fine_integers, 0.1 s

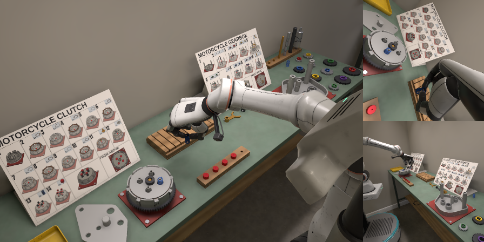R 586 150 987, 30 -17 -94, 53 85 2, 3, tips 25 48 154, 26 81 157, 9 64 89, -14 61 80, -31 60 72. Base. Camera -196 434 1727, 74 -25 -63, -33 -95 -1
58607,15022,98734,7804,26834,-1062,318,2488,4823,15411,2569,8095,15662,927,6449,8886,-1401,6119,7959,-3095,5960,7223,0,0,0

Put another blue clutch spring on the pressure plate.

56604,20212,98251,7391,27034,-742,0,2553,5455,15166,2680,7433,15381,929,6451,8877,-1420,6159,7930,-3040,5956,7222,11,-1,1
